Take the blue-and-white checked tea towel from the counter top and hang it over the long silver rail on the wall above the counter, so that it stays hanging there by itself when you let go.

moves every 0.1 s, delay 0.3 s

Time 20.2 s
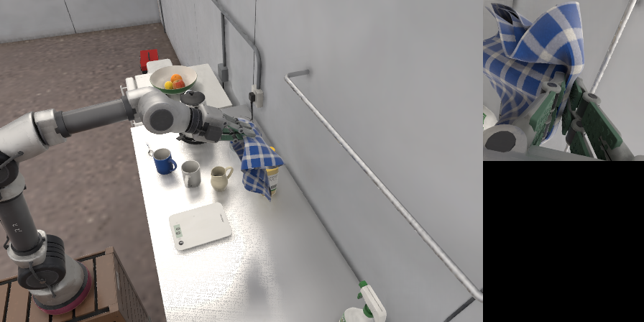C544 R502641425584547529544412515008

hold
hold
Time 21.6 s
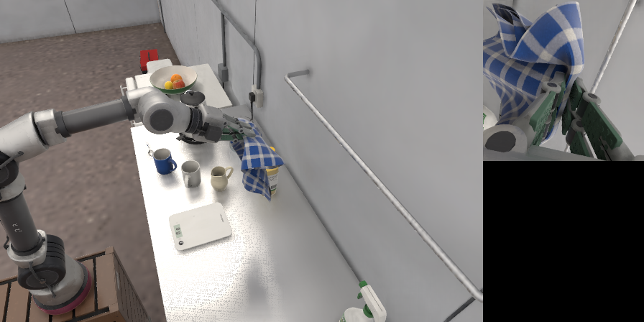C544 R502641425584547529544412515008

R520462505501500496500
R525455507502500495500
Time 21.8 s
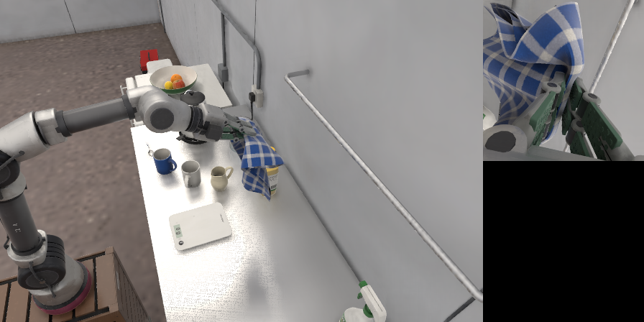C544 R503639425584547529544411515008

R527451508502500494500
R530451509502500493500
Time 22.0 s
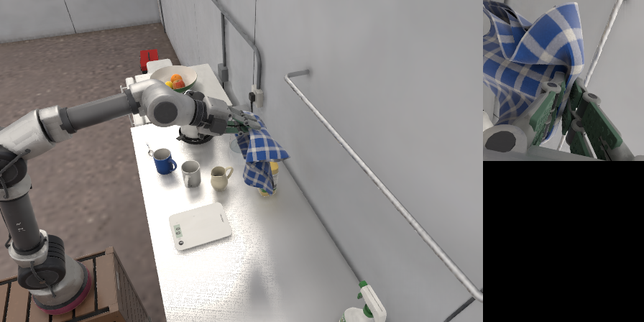C544 R507633427585545529542410515008

R532454510503500492500
R537462511504500490500
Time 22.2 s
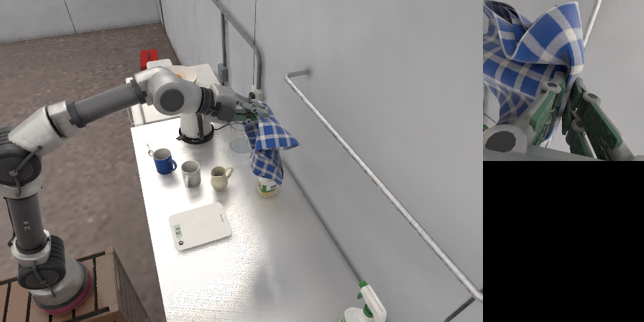C544 R512624429586542530539409514008

R541471512504499488500
R544483514505499486500
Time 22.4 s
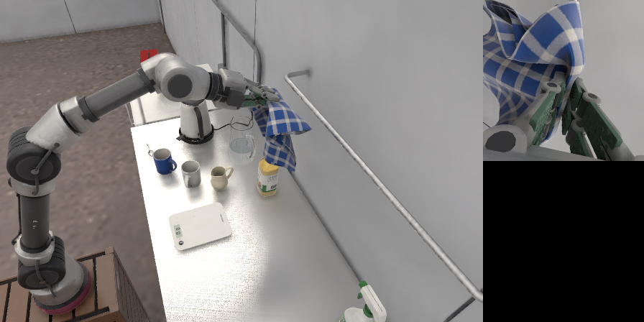C544 R519614431588538530535407513008

R544492514505500485500
R539502513504500487500
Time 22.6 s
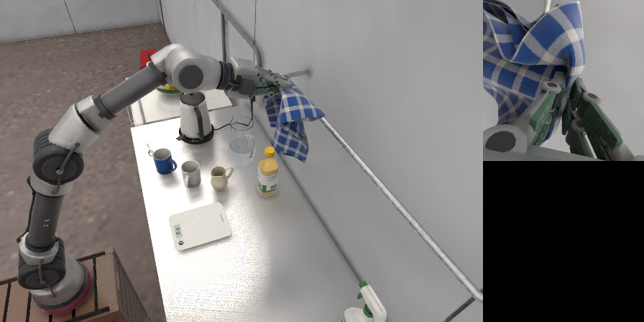C544 R526607434590531531529405510008

R534510510503500491500
R526517507502500496500
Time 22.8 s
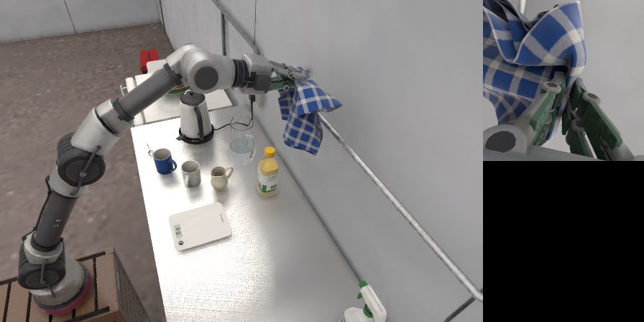C544 R536604437592522532521402507008

R519521505501500500500
R513523503499500502500
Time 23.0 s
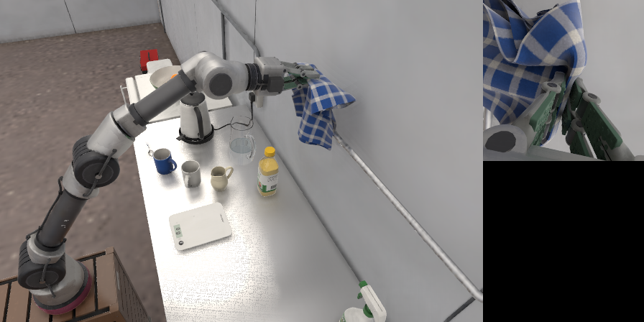C544 R544606440593514533513401505008

R510523502499500503500
R509524502499500504500
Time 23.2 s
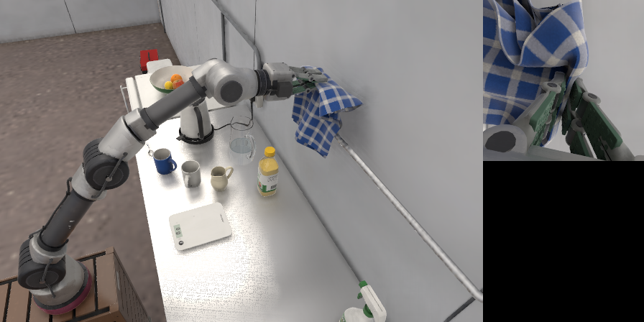C544 R549610441594513533512401504008

R509522501499500504500
R508520501498500504500
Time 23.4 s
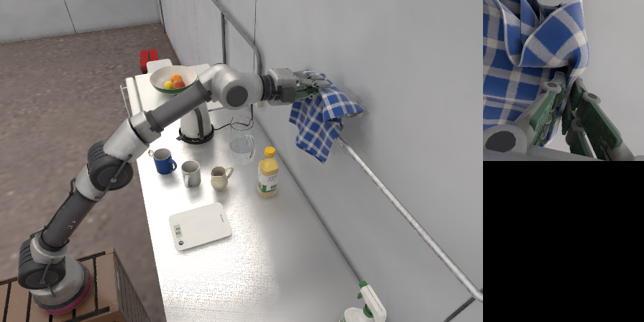C544 R552615442593515533514401505008

R506516500499500503500
R502509500500500502500
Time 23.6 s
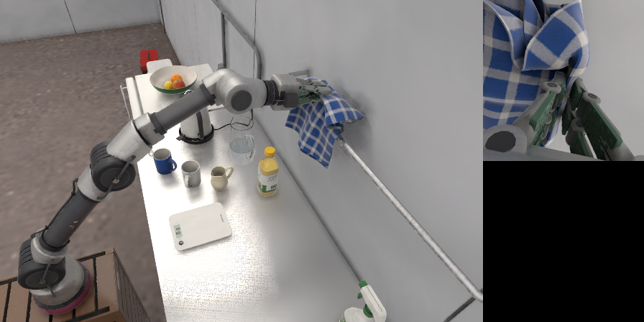C544 R554620443593518532517402506008

R499502498500500501500
hold
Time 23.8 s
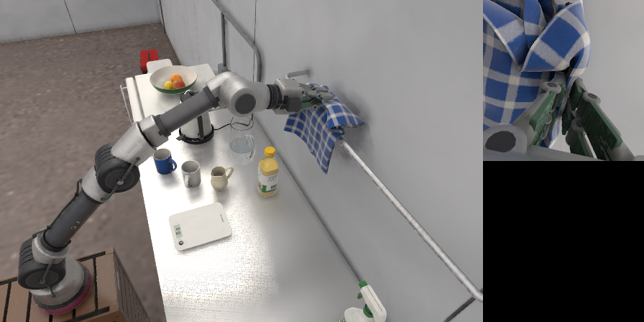C544 R556624444592521532520402507008

hold
hold
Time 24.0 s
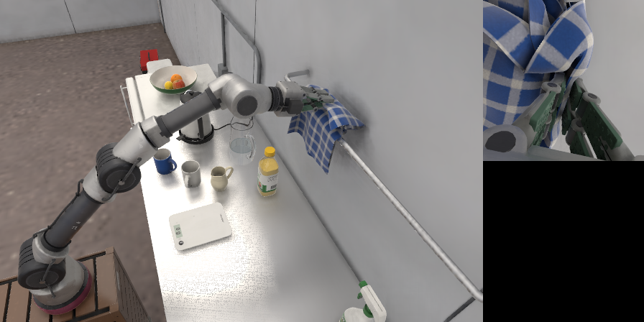C544 R556626444592522532521402507008

hold
hold
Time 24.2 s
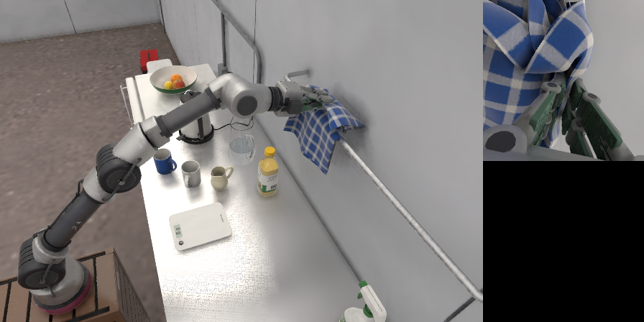C544 R556626444592522532521403508008

hold
hold
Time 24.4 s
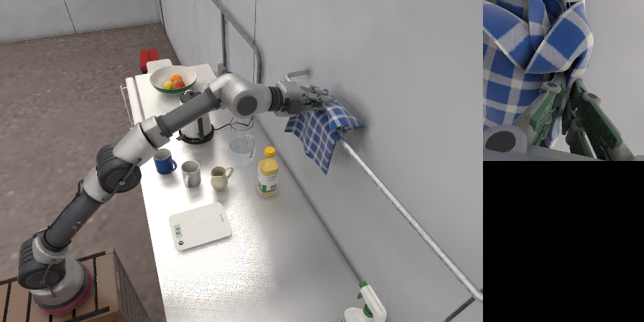C544 R556626444592522532521403508008

hold
hold
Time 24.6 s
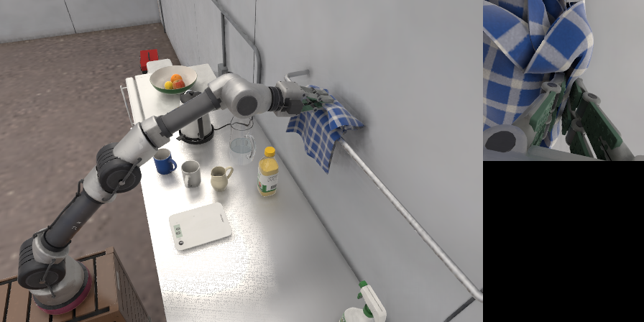C544 R556626444592522532521403508008

hold
hold
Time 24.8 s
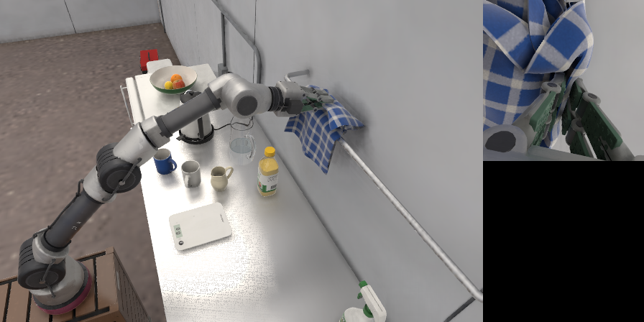C544 R556626444592522532521403508008

hold
hold
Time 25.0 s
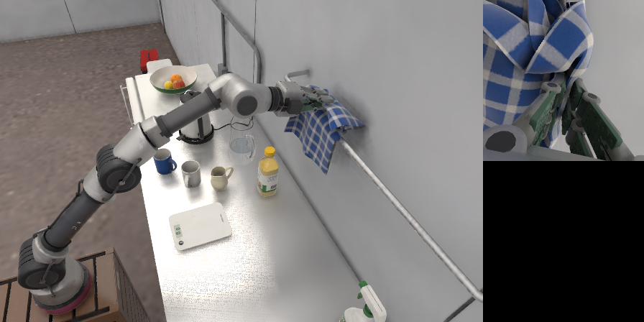C544 R556626444592522532521403508008

R499498498500500500523
hold
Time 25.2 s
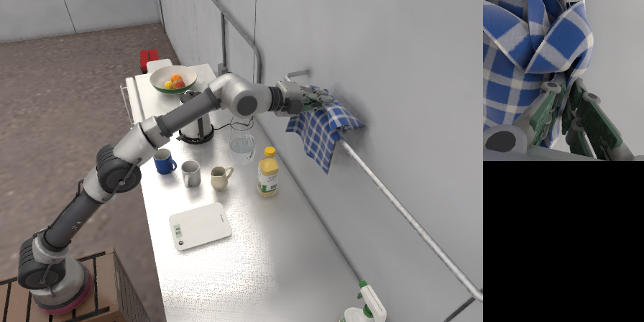C544 R556626444592522532521403508008

hold
hold
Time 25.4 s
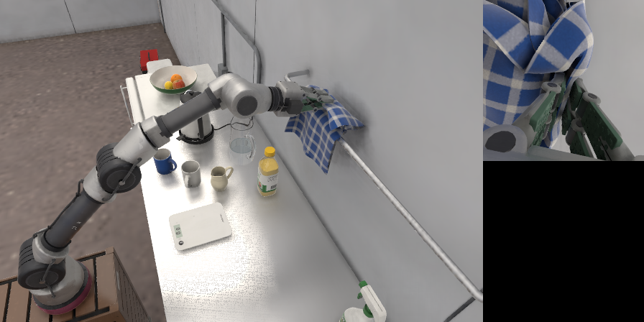C544 R556626444592522532521403508008

hold
hold
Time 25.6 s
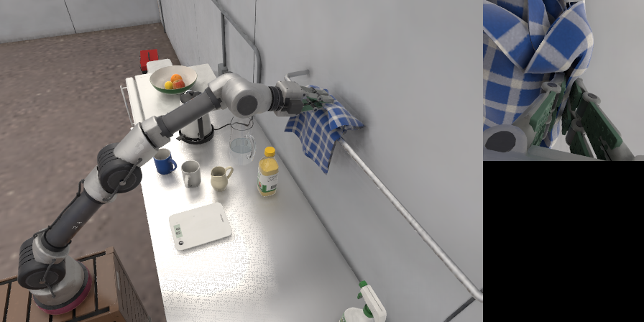C544 R556626444592523532521403508012

hold
hold
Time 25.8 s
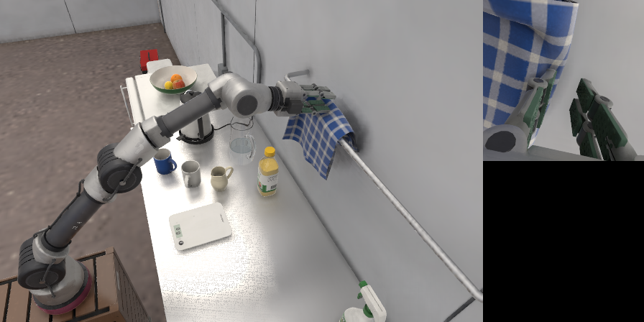C544 R556626444592523532521403508031

hold
hold
